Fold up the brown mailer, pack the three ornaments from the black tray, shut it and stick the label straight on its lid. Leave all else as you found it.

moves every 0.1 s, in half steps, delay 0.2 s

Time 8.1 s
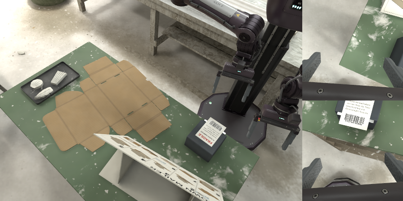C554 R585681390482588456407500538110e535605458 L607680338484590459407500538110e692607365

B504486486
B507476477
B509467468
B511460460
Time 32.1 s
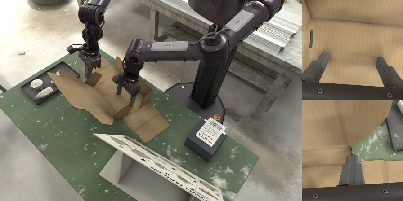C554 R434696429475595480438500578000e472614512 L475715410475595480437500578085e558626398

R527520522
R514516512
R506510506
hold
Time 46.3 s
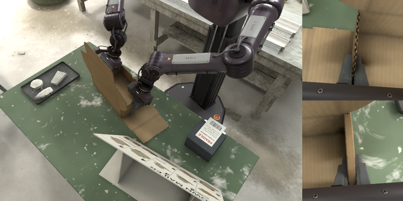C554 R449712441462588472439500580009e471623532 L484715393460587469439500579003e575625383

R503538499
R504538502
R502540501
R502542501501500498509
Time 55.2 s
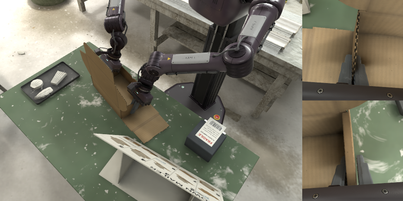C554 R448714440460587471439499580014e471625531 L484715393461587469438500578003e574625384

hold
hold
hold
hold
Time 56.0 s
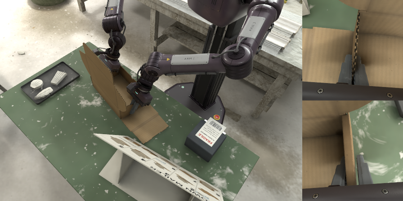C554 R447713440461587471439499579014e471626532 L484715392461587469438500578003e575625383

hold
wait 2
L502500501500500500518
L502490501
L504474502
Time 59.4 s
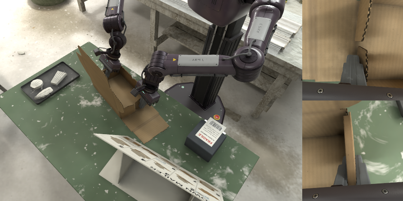C554 R447713439461587470439500579009e471626532 L495711399475597496441488580000e581624380

L495488559
L503492545
L507500524
L506500510
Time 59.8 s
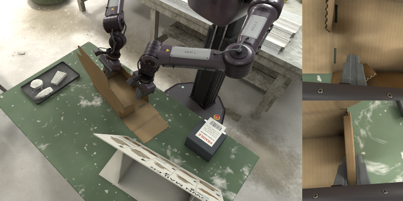C554 R447713439461587470439500579009e471626532 L492709410475597496441488580000e575624383

L503498499
L497490469
L495478443
L502454455499500502500
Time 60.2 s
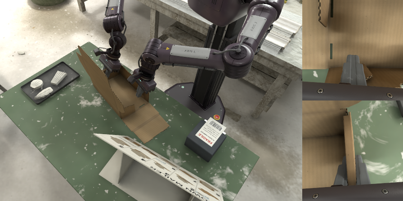C554 R447713439461587470438500579009e471626532 L492708411475597496441488580000e574624384

L514436483496500503500
L528432486496500503500
L538440473e536468476
L546464457
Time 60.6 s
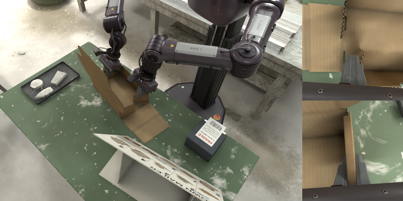C554 R447713439461587470438500579009e471626532 L493698403474596495442489580000e578620380

L546486452503500499500
L531498469
hold
hold
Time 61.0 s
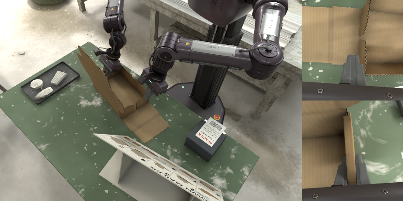C554 R447713439461587470438500579009e471626532 L503691394473596495441488580000e589615375

hold
L510498465502500501500
L522496426503502504500
R504510502494500499500 L531496405504502505500
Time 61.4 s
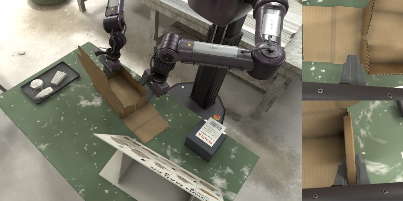C554 R447713439461587470439500579009e471626532 L503691393474596496442488580000e590615374

R501512503489500496500 L531496401505502503500
R503512504486500492500 L530496400505502503500e533488493
R503512504486500492500 L527500405504502505500e528488495
R503512504488500493500e501502519 L519528419504502505500
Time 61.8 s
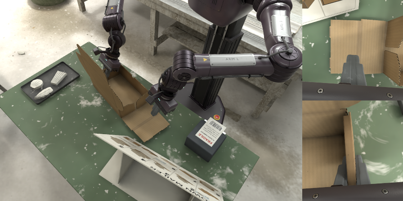C554 R447713439464587466439505579009e471626534 L510690372471596499443483581000e601614372

R503512504489500496500e500500516 L510560440505504503500
R503512504492500498500 L499574472506506501500
L488570500504504500500
L478544524
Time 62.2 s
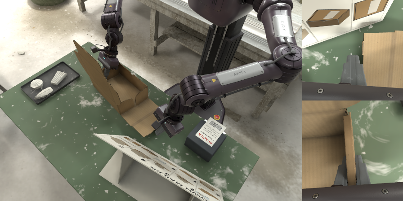C554 R447713440469586460439515578009e471625539 L513699356469595505446478581000e604615371

L473510538
R504510502498500504500 L479464534499500502500
R504510502502500505500 L488430523501502503528
R504510500503500506500 L488432518502502508500
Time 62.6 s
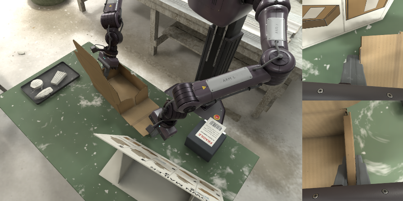C554 R447713440469586460439515578009e471625539 L508706360469595506447477581000e599620373

R504510500505500507500 L489454512502500513540
R504510500506500510500 L486466513502500513540
R504510500506500510500 L480470521501500510540
R504510500507500508500 L471478537499500506540e490494501
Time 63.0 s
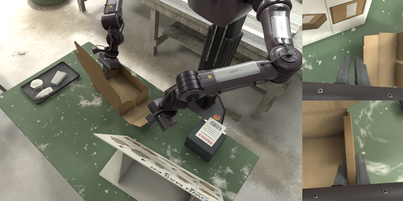C554 R447713440466587463439509578009e471625537 L506693363462592508449473582015e603616372

R504510502505500507500 L464488549497498505530e480498503
R504510502502500505500 L460494556e468502505
R504510502500500504500 L457498558499500502500
L456500560
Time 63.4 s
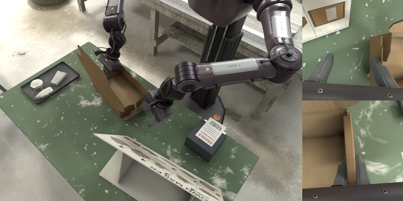C554 R447713439462587469438501579009e471625533 L499689371458590507449471581066e602616372

L461504559500500500500
L475504559504500500500
L487506557509502500500
L489516549
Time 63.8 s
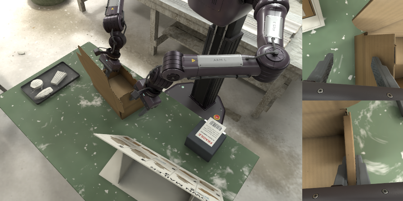C554 R447713439461587469439500579009e471625533 L491690382457590506450470581066e594617374

L485526544503502499500
R501512503 L485530535
R501512503498504504500 L486532526504502497500
L485534524
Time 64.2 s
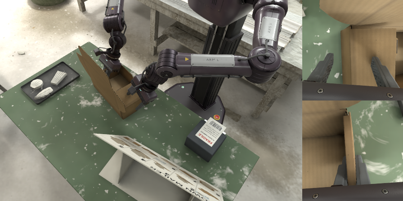C554 R448713439462587469437500578009e471625533 L487693392457590510450467580066e590620376

L482536524500500496503
L489532517492498493503e464504517
L495524504486496492496
L498520499482494490500
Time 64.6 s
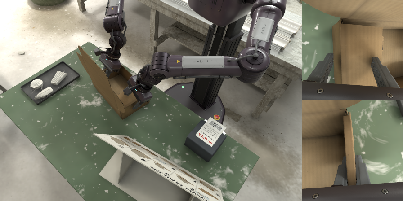C554 R447713439461587470438500579009e471625532 L483701399460591511449468580066e584624379

L501522498481494489483
L500528496475492491500
L502530492473492492500
L502518492481494497500
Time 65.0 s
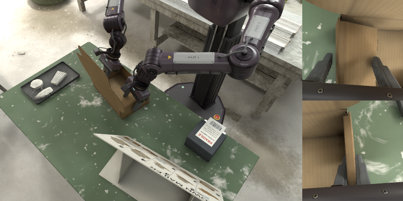C554 R447713439461587470438500579009e471625532 L483706399466594497444482581067e577624382

L502506496494498499500
L504502497498500499500
hold
hold
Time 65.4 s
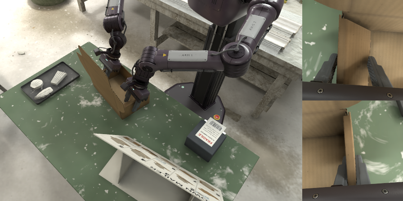C554 R447713439461587470438500579009e471625532 L483709398469594485441493580053e573624385

hold
L502510496490496501492
L503518490479494505480
L506514489480496507500
L509508491487500511467
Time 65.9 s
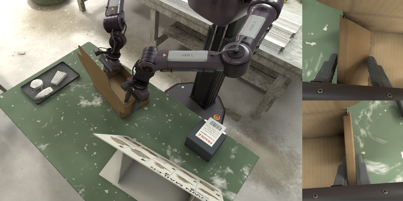C554 R447713439461587470438500579009e471625532 L483710397468593482440495580052e573625385

L512500491492500510500
L510498494495500504490
L508500493495502502490
L509500491495502502500e506492494
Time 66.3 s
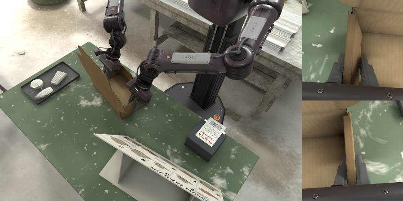C554 R447713440461587470438500579009e471625532 L484712395463588472439499579025e576626383

hold
hold
hold
L505502496498500499493
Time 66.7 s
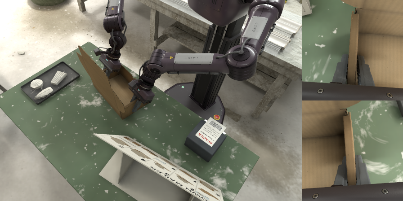C554 R448713439461587469438500579009e471625532 L486711394460587471439499579015e578625382

hold
L503502499
L503502499501502498497
L503506499
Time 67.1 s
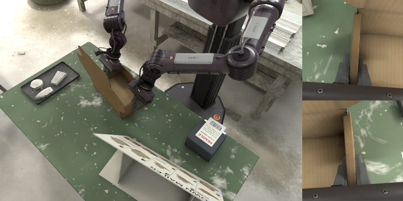C554 R448713439461587469438500579009e471625532 L486711393460587469438500579009e578625382

L503512499
L503518499
L503526499
L503532499
